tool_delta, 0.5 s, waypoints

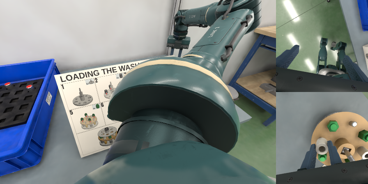R 214 329 652, 1 100 1, 95 -1 -32, 28. L -376 67 -194, 0 100 0, 31 0 95, 110. Base. Head -72 42. Camera 474, 0 67 74, 100 0 0

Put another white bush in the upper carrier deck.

R500496507500500500472 L500500501 B501500500 E501500
